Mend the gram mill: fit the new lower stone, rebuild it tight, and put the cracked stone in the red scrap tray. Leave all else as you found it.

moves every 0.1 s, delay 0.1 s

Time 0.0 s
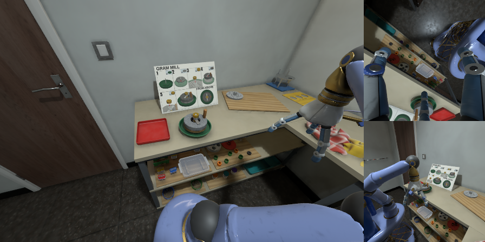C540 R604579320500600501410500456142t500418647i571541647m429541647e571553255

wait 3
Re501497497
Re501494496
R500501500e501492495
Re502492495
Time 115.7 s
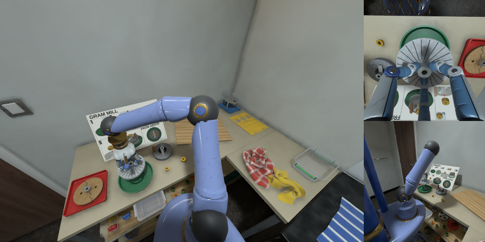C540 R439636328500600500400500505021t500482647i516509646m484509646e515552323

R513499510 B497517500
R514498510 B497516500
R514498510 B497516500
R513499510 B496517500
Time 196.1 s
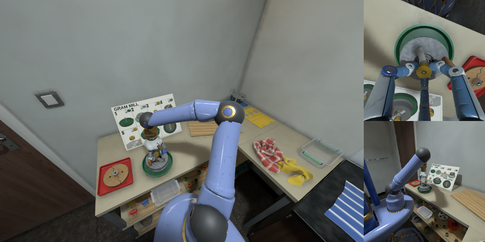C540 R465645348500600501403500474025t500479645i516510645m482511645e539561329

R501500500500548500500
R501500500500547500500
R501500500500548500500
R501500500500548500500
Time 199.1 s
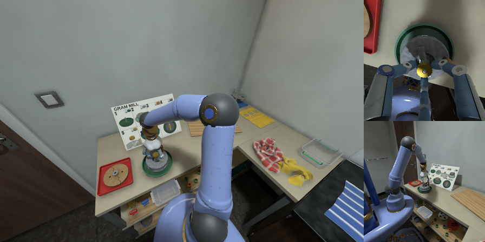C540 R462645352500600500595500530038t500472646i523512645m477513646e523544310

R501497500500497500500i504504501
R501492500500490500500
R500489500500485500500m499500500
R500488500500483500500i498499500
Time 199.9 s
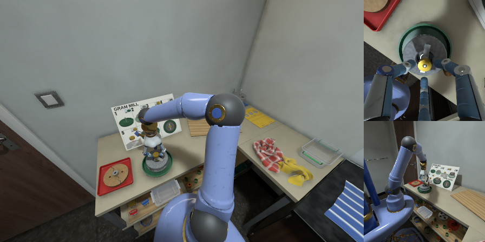C540 R461640351500600499570500571044t500470647i526516647m474514647e527545312

R500500500500447500500
R500500500500447500500
R500500500500447500500
R500500500500448500500
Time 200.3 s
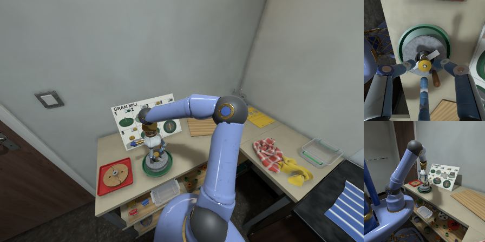C540 R461640349500600500497500600043t500470647i526515647m474514647e534551319

R500500500500448499500
R500500500500448499500
R499500500500447500500
R500500500500448500500e510524519
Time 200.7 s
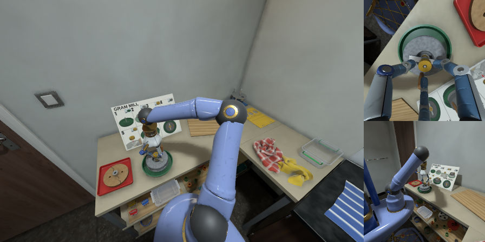C540 R463639348500600501426500568043t500470647i526515647m474514647e539559328

R500501500500448500500
R500501500500447500500
R500500500500447499500e504522516
R500500500500447499500
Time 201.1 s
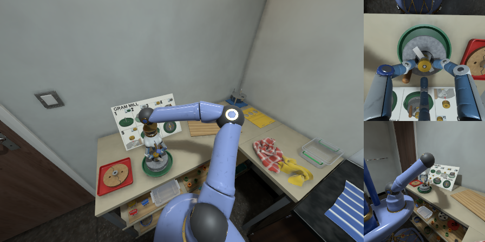C540 R465639348499600501400499495043t500470647i526515647m474514647e543569335

R500500500500448500500
R500500500500447500500e502523513
R500500500500447500500
R499500500500448500500
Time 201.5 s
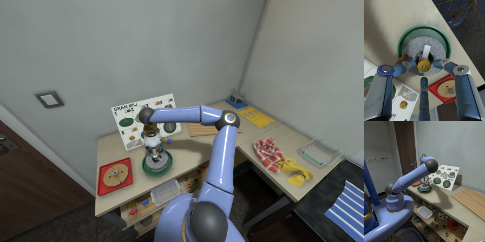C540 R466640350499600500435499424043t500470647i526515647m474514647e545579341

R500500500501448500500e498507504
R500500500501447500500e499496498
R500500500500447500500
R500499499500447500500e500500500
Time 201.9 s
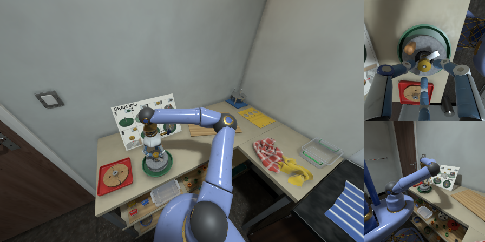C540 R465640352499600500509500400043t500470647i526515647m474514647e544583343

R500503500500455500500e500499500
R501508500500470500500
R500512500500483500500
R500512500500491500500e501501500
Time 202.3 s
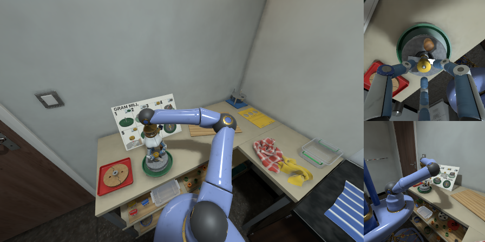C540 R464641352500600499564500423043t500470647i526515647m474514647e544585344

R500508499500496500500
R500504500
hold
hold
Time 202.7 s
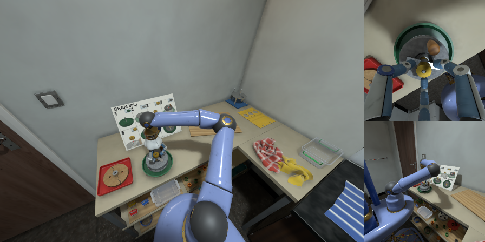C540 R464645352500600499573499432043t500470647i526515647m474514647e544585344

hold
Rt500506500i496498500m505498500
hold
Rt500506500i496497500
Rt500505500i496497500m505497500
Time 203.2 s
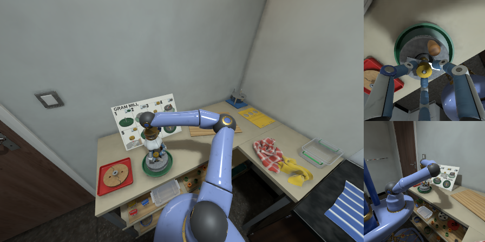C540 R464645352500600499573500432035t500476647i523513647m478513647e544585344

Ri496497500
Rt500503499i497499499m502499499
Rt500509496i491495496m508495496
Rt500515493i484491491m516491491
Rt500518491i481489489m519489489
Ri481489489
hold
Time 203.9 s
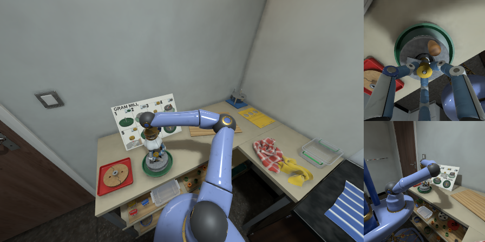C540 R464645352500600499573500432025t500479646i518511646m483510645e544585344

hold
R501499500500507500500i482488489
R501499500500515500500
R501500499500528500500
R501500499500539500500
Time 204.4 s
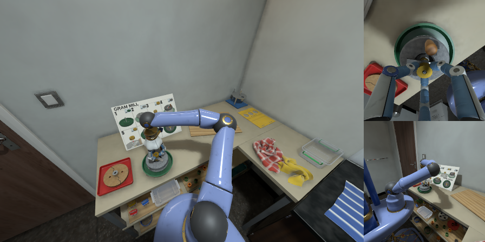C540 R464645352500600499565500424025t500479646i518511646m483510645e544584344

R501499500500544500500e499483491
R501499500500546500500
R501499500500546500500
R501499499500546500500e496482489
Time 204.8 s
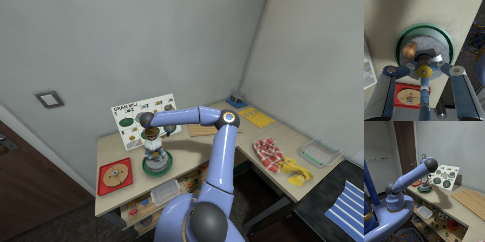C540 R465645351499600500500500400025t500479646i518510645m483510645e544576340

R501499499500546500500
R501499499500546500500
R501499499500545500500
R501499499499546500500
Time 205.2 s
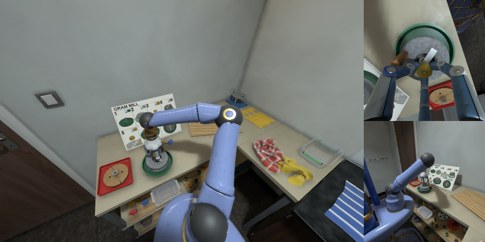C540 R465645350499600501443500418025t500479646i518510645m483510645e542568335

R501499499499546500500e494484488
R501499499500546500500
R501499499500545500500
R501499499500546501500
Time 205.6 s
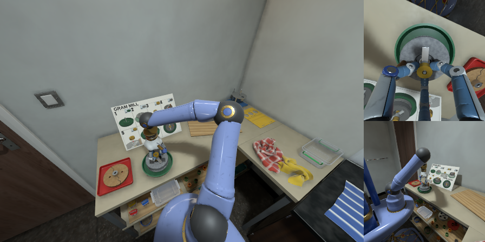C540 R465645349500600501404500472025t500480646i518511645m483511645e538560329

R501499499500546501500
R500499499500546500500
R500499499500546500500i482487489m517488490
R500499499500546500500
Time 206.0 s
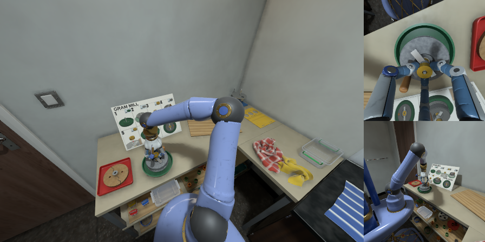C540 R463646348500600501411500547025t500480646i518511645m483511645e533553322

R500499499500546500500
R500499499500545500500
R500499499500545500500
R500499499500545500500
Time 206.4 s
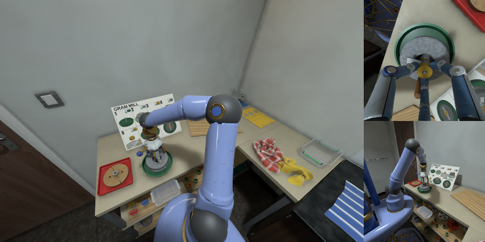C540 R462646348501600500462500592025t500480646i518511645m483511645e528548316

R500498500500545501500
R500498500500543501500
R500498500500533500500
R500499500500521500500
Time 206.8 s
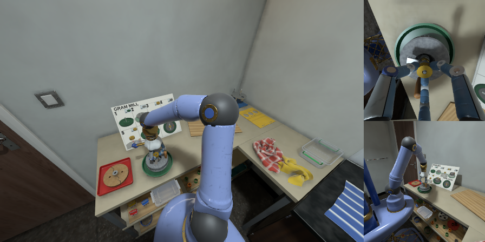C540 R461645350501600500526500597025t500480646i519510646m483511645e523545311

R500499500500516500500e500499499
R500498500500516500500
R500498500500516500500t500516492m516487490
R500499500501516500500e501500499
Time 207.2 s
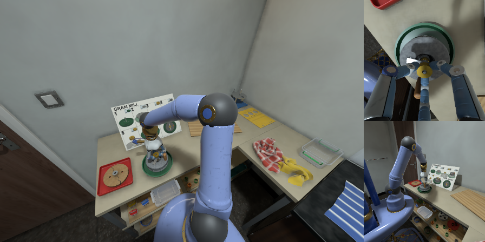C540 R461646350501600499549500587025t500479646i519510646m484511645e522544310

R500499500501516500500
R500499500500516500500e501500500
R500499500500516500500i480491489m514486491
R500499500500516500500e501500500
